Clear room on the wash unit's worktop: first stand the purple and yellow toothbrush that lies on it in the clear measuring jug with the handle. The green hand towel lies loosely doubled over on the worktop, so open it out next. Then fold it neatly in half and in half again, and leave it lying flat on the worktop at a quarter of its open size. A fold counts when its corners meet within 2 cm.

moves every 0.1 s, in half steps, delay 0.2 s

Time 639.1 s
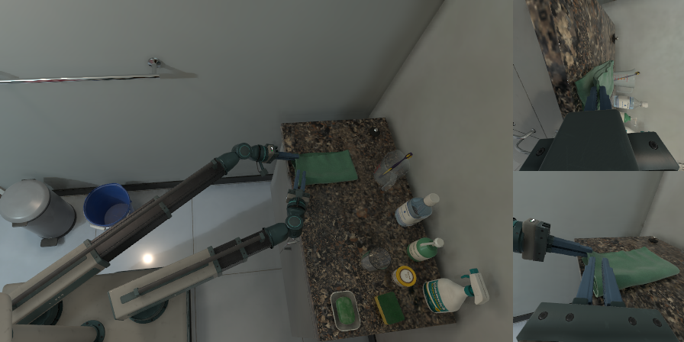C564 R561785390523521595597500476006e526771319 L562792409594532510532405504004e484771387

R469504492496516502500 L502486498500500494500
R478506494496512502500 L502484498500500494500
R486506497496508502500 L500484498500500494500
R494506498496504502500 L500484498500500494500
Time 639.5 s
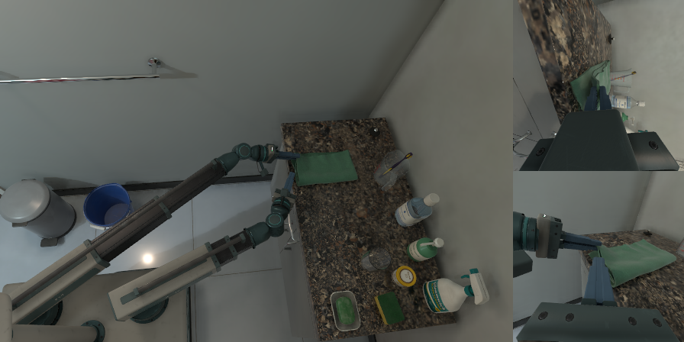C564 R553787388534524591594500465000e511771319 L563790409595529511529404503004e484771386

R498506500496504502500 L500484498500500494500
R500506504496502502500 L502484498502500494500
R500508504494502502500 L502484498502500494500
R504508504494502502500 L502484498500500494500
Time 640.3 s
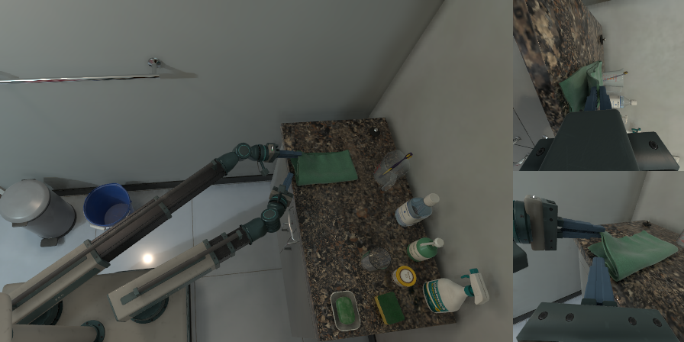C564 R553791390538531587592500460000e508771322 L564786409597522511522402502004e484771386

R506504504496500502500 L500488498
R504500504 L500490498
hold
R498496498
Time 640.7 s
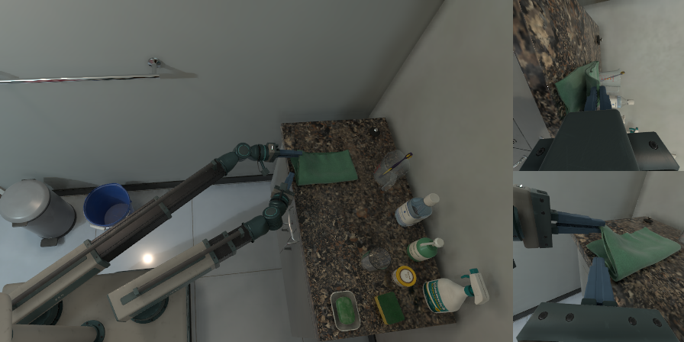C564 R555793391538534586592500460000e509771324 L564784409597520511519402502004e484771386

hold
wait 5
R500496504
R503496510500502500500
R505496514
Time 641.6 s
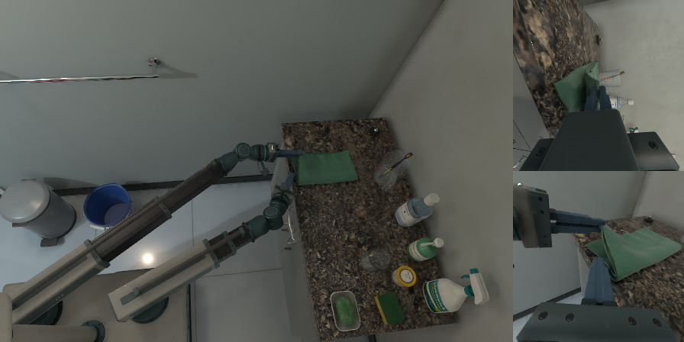C564 R555793391538534586592500460000e510771324 L564784409598519511519402502004e484771386

R505496516
R507496519500502500500
R507496519
R507496519500502500500
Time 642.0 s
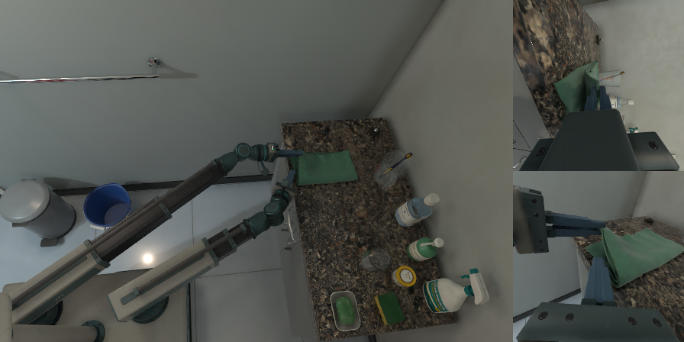C564 R557793395539535586591500459000e511771327 L564784409598519511519402502004e484771386

R507498517500502500500
R507498515498502500500
R509498513498504500500
R509500511
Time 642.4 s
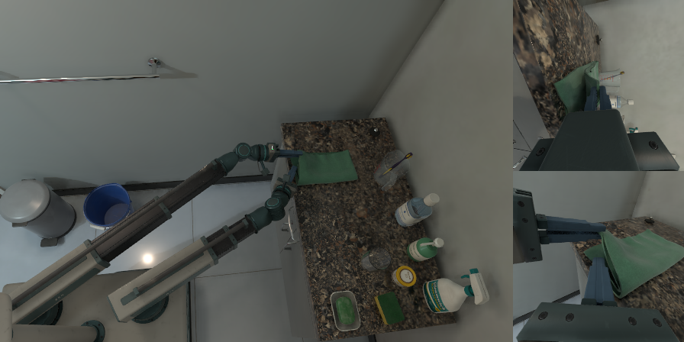C564 R559794399540535585590500457000e512771331 L564784409598519511519402502004e484771386

R507504511498502502500
R505506508496502504500
R504506504496502502500
R502506502494500502500
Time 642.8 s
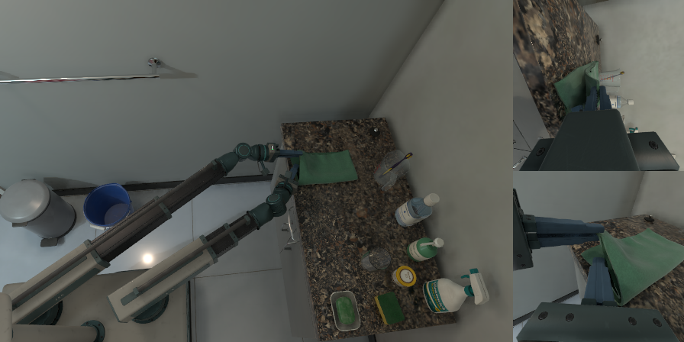C564 R561795402541537583590500455000e514771335 L564784409598519511519402502004e484771386

R500508500496500502500
R500506500496500502500
R498504498496500502500
R498502498
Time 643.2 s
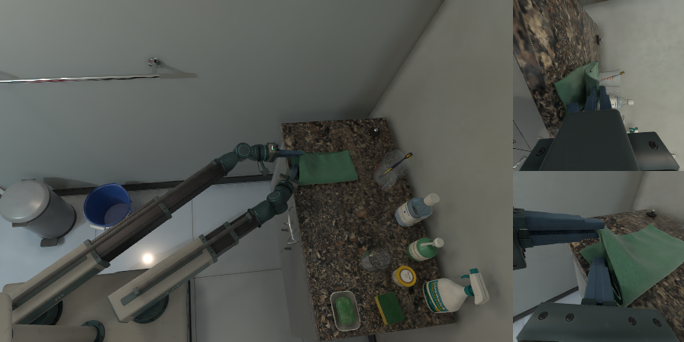C564 R561798403541541581589500455000e515771337 L564784409598519511519402502004e484771386

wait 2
L498494500
L498494502
L498494504
L500496504
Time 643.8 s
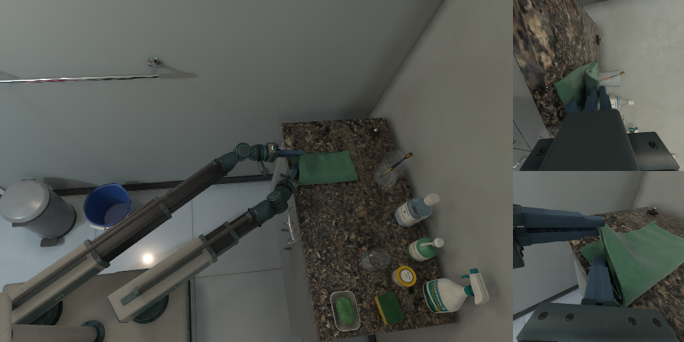C564 R561798403541543581589500455000e515771337 L564784409598519511519402502004e484771386

L500496506
L498496506
L498494506
L498494506
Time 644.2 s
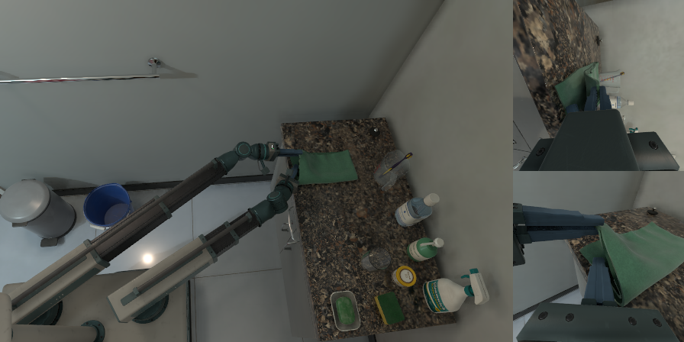C564 R561798403541543581589500455000e515771337 L564784410597520511519402502004e484771387

L498496506
L498496506
L498496506
L498496504
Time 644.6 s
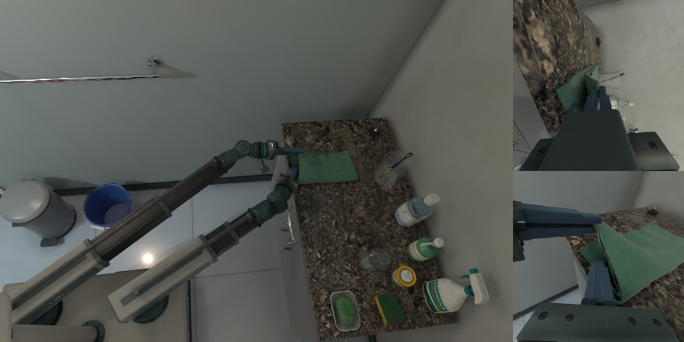C564 R561798403541543581589500455000e515771337 L564784412597520511519402502004e484771389

L498496504
L498496506
hold
L498496502
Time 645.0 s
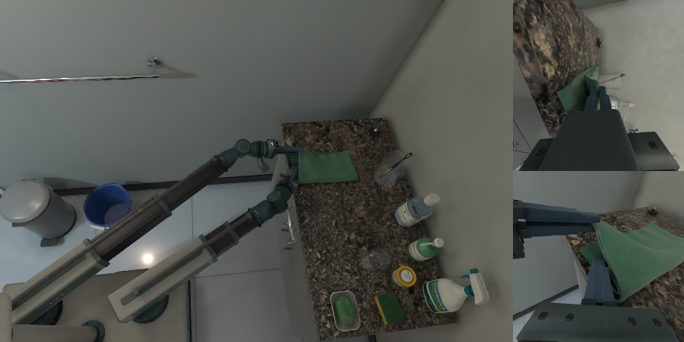C564 R561798403541543581589500455000e515771337 L564784413597520511520402502004e484771390

hold
hold
L498494500
hold
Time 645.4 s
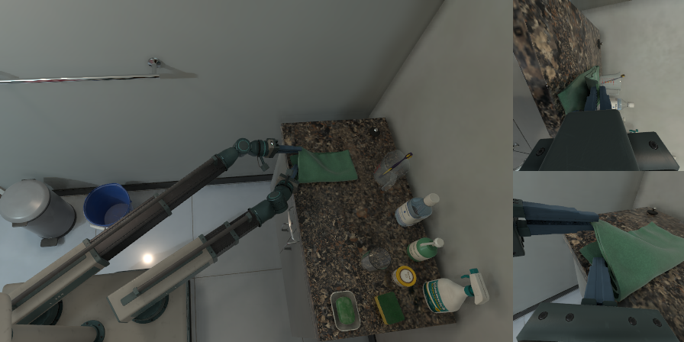C564 R561798403541543581589500455000e515771337 L564784414597520511520402502004e484771391

hold
L500494498
L500490498500500496500
L502488498
L502486500502498494500
L502484500
L502484498500498494500
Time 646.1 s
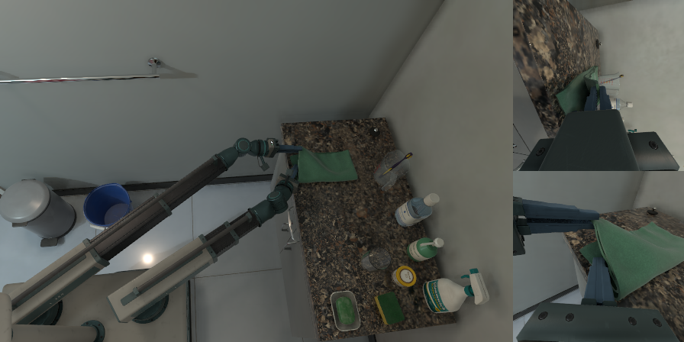C564 R561798403541543581589500455000e515771337 L564783414598519511518402503004e484771391

L502484498500498494500
L502484498500498494500
L502486498500498494500
L502486498500498494500
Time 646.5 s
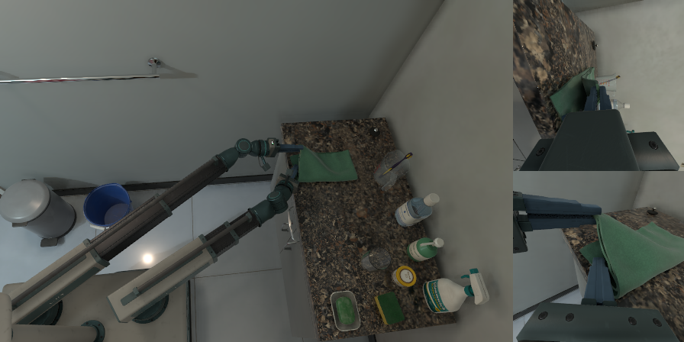C564 R561798403541543581589500455000e515771337 L565781414598515512515401502004e484771390

L502486500
L502488498500498496500
hold
L498494498
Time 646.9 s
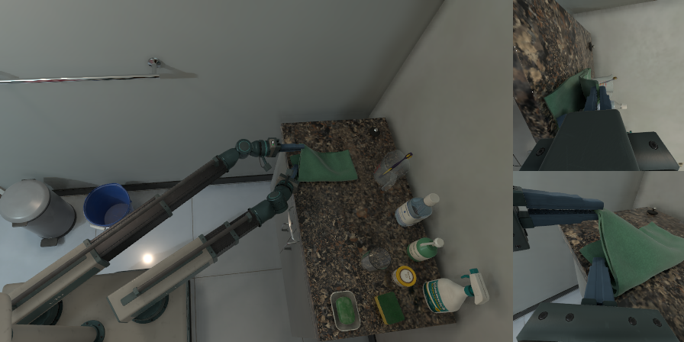C564 R561798403541543581589500455000e515771337 L566779414598512514512401502004e485771389

hold
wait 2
L498498500
L496500502500500502500
L496502502
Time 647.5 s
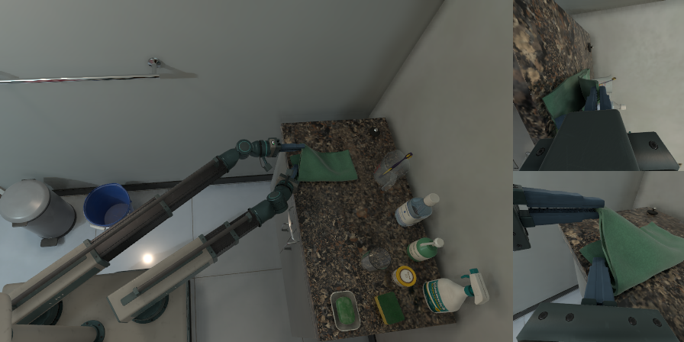C564 R561798403541543581589500455000e515771337 L566779414598511514511401502004e485771389

L496504502500498502500
L494506504500498504500
L492506501500498504500
L492508501500498506500
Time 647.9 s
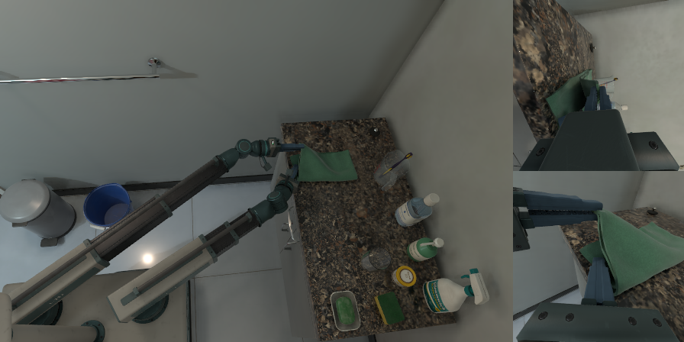C564 R561798403541543581589500455000e515771337 L566780415598514515513401503004e485771389

L494508500500500506500
L494510500500500506500
L492510499500500506500
L492510497500500506500
